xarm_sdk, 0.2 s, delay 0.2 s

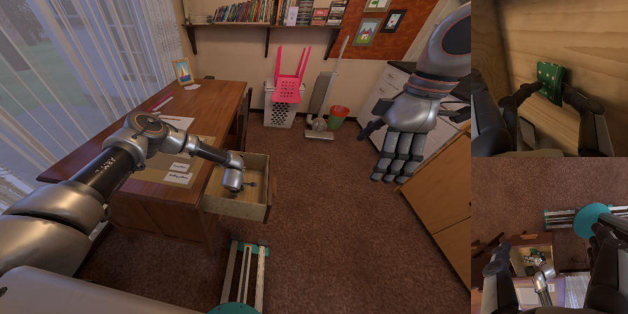R 477 -262 456, 0 0 -100, -100 0 0, 126, tips 0 -75 145, 23 74 146, 0 74 147, -23 74 147. L 634 100 29, 52 0 -86, -86 0 -52, 23, tips 0 21 145, 23 -103 129, 0 -19 146, -23 -100 132. Base. Camera 131 15 714, 72 14 -68, 18 -98 0
right.set_servo_cartesian([476.7, -261.9, 455.9, -179.9, 0.0, -90.3])
right.set_gripper_position(850)
right.move_thumb(0.0, -75.3, 144.7)
right.move_index(23.0, 73.8, 146.2)
right.move_middle(0.0, 74.1, 146.6)
right.move_ring(-23.0, 74.1, 147.0)
left.set_servo_cartesian([634.2, 100.0, 29.2, -148.9, -0.1, -90.2])
left.set_gripper_position(155)
left.move_thumb(0.0, 21.3, 145.0)
left.move_index(23.0, -102.7, 129.2)
left.move_middle(0.0, -19.4, 146.3)
left.move_ring(-23.0, -99.8, 131.7)
base.move(0.0, 0.0, 0.0)

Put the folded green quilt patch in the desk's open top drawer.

right.move_thumb(0.0, -76.0, 145.3)
right.move_index(23.0, 73.9, 146.1)
right.move_middle(0.0, 73.6, 146.2)
right.move_ring(-23.0, 74.0, 147.2)
left.set_servo_cartesian([626.3, 100.6, 30.2, -148.9, -0.1, -90.2])
left.move_thumb(0.0, 21.6, 145.0)
left.move_index(23.0, -102.7, 129.4)
left.move_middle(0.0, -19.9, 146.1)
left.move_ring(-23.0, -102.7, 129.8)
